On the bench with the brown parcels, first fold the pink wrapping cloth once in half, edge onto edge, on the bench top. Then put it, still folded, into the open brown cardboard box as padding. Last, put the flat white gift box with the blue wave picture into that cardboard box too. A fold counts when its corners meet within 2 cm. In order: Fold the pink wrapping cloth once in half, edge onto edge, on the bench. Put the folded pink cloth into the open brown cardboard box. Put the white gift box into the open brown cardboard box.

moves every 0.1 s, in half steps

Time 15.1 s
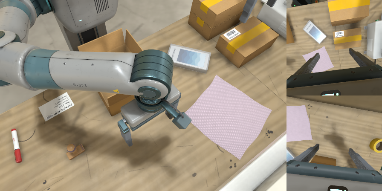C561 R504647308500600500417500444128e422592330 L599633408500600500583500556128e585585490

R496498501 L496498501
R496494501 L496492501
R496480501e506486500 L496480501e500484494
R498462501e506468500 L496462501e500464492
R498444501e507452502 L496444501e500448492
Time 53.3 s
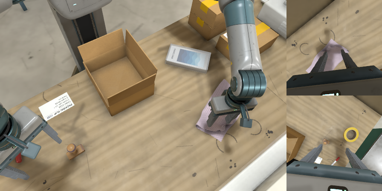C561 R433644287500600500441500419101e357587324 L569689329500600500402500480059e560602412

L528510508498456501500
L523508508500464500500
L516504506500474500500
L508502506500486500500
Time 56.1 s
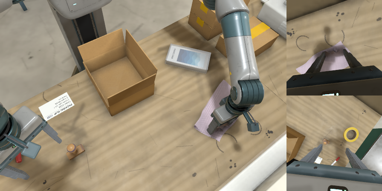C561 R433644288500600500441500419101e357587324 L572701328500600500410500456083e559610410

L489506499
L490506501500500500507
L490506501
L490506501500500500506
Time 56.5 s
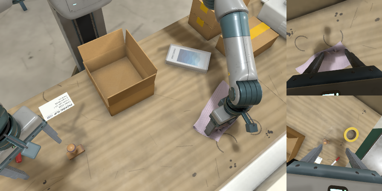C561 R433644288500600500441500419101e357587324 L571701328500600500410500456095e558609409

hold
L494504502
L497490503
L497470505
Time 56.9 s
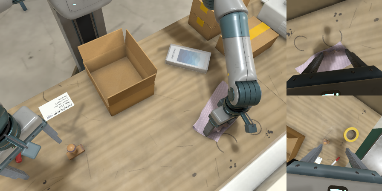C561 R433644287500600500441500419101e357587324 L570701328500600500410500456096e558609409

L501450510
L505436517
L507436525
L508444527
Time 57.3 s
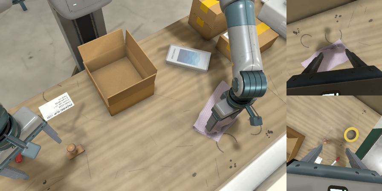C561 R433644288500600500441500419101e357587324 L571691330501600500410500456096e560602412

L506462519
hold
hold
hold
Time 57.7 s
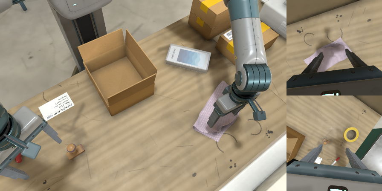C561 R433644287500600500442500419101e357587324 L572687331500600500410500456096e562598414

hold
L507502504501492502495
L516506504499484502484
L525514501499472502500
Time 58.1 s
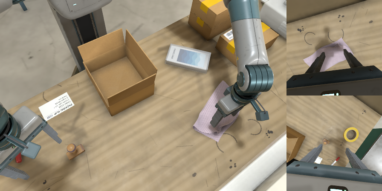C561 R433644287500600500442500419101e357587324 L573688331499600500413499451080e562599414

L531518499499462502491
L533522499499460502500
L527524500499464502500
L519534501498478501500
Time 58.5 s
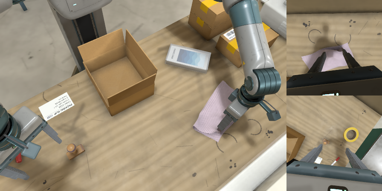C561 R433644287500600500441500419101e357587324 L578692331498600499426498432071e562604413

L511540503
L505542503
L503534503
L501528502500500500500
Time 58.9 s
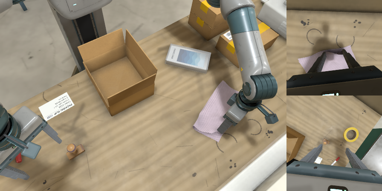C561 R433644287500600500441500419101e357587324 L579699330498600499428498431071e561609412

L501524504
L497518503
L494510500500500500507
L493510498
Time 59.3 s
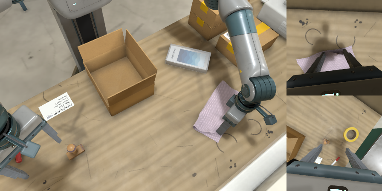C561 R433644288500600500442500419101e357587324 L579701330498600499428498431077e560611411

L491510497502500499508
L491510497
L489510497500500500507
L489510497
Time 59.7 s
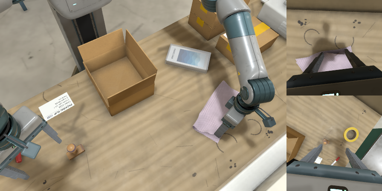C561 R433644288500600500442500419101e357587324 L578701329498600499428498430091e558612410

L489510497500500500508
L488510495
L491510497500500500507
L488510495
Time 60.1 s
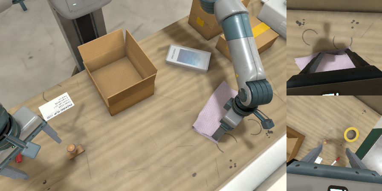C561 R433644288500600500441500419101e357587324 L577701328499600500428499430106e557612408

L491508497498500501507
hold
L494504502
L497490503
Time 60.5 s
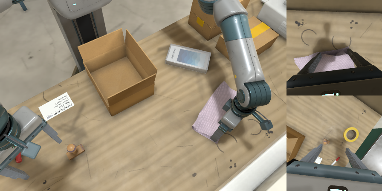C561 R433644288500600500441500419101e357587324 L576701327499600500428499430113e556612408

L495474504
L490454509499502502500
L484440515500504500500
L477440519502506499500
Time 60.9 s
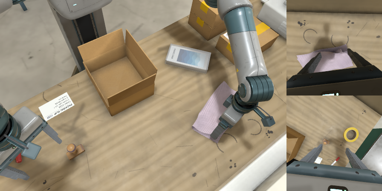C561 R433644287500600500441500419101e357587324 L575695327499600499428499431113e558607410

L475450522502506499500
L482468516
L490484509500502500500
hold
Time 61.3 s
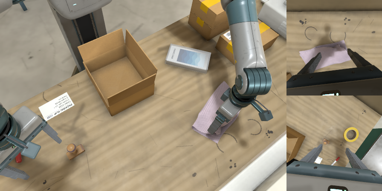C561 R433644287500600500441500419101e357587324 L571689330500600500426500433113e561601412

hold
hold
L497498503500508500496
L495498504500516500489
L492502502500528500500e489504491
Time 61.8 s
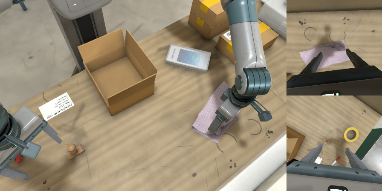C561 R433644287500600500442500419101e357587324 L571689330500600500423500436102e561601412

L490504501499536498492
L487504500499542498500
L485504500499546498492
L485504500499546498500
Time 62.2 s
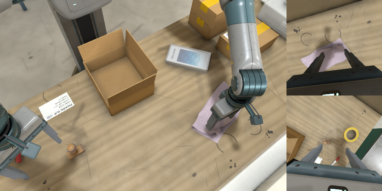C561 R433644287500600500441500419101e357587324 L569690329501600500410501456086e560600412

L485506500499546498492
L485504500499546498500
L485506500500546500491
L485504500500546500500
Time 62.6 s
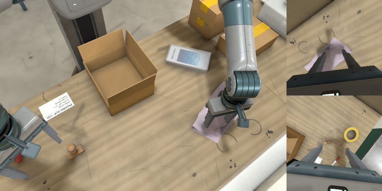C561 R433644287500600500441500419101e357587324 L567691329502600500402502482069e560601412

L487506500500546500492
L490504501499546498500
L490506501499546498494
L492504502499542498500
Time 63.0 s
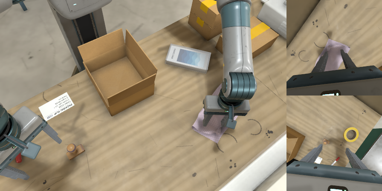C561 R433644287500600500441500419101e357587324 L564692328502600500401502510055e560602411

L492508502500538500500
L492520500500524500500
L490532501500512500500
L492536500
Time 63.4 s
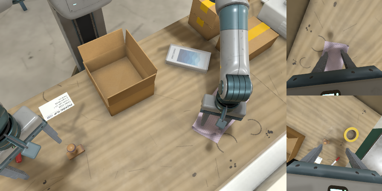C561 R433644288500600500441500419101e357587324 L563695328503600499404503527055e559604411

L497532503
L499528502
L501524504
L503516503
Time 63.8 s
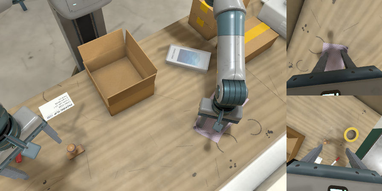C561 R433644288500600500441500419101e357587324 L563700328503600499404503527054e559607410

L507514502500500500509
L511510501
L513510500501500502515
L513510500
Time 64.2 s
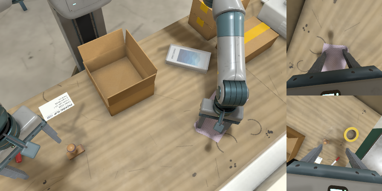C561 R433644288500600500441500419101e357587324 L564701327503600499404503528071e558608410

L513510500501498502508
L515510502
L515508502500500500509
L515508502
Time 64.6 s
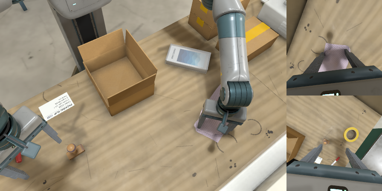C561 R433644288500600500442500419101e357587324 L566701326501600499404501527088e558610409

L515508502502500499508
L515508502
L513508502501500498508
L511506503
